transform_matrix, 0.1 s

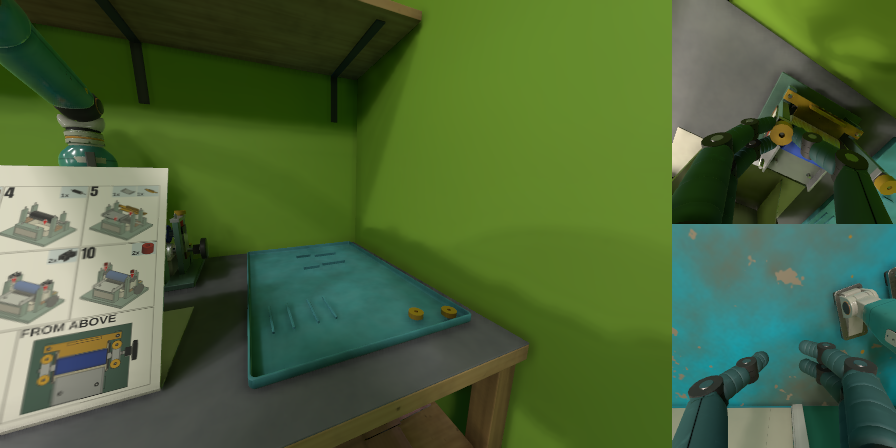R -83 -337 347, 0 0 -100, 34 94 0, 33, tips 0 -26 146, 12 24 147, -12 24 147. L 136 826 974, 0 -1 -100, 99 10 -1, 14, tips 0 16 145, 12 -16 147, -12 -14 146. Base. Head 46 11. Camera 171 67 1046, 68 71 -19, 72 -70 0
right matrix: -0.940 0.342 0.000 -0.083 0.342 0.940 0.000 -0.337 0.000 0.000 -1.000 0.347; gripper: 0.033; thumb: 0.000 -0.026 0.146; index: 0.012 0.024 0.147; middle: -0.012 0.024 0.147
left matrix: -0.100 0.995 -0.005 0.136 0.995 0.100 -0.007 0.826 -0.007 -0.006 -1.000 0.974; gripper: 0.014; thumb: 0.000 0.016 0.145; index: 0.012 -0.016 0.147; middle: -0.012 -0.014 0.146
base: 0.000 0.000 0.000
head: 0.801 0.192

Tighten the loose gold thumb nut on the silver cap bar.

right matrix: -0.940 0.342 0.001 -0.083 0.342 0.940 0.000 -0.336 -0.001 0.000 -1.000 0.347
left matrix: 0.395 0.919 -0.001 0.132 0.919 -0.395 0.000 0.827 0.000 -0.001 -1.000 0.975; gripper: 0.000; thumb: 0.000 -0.006 0.135; index: 0.012 0.001 0.140; middle: -0.012 0.000 0.140
head: 0.801 0.191
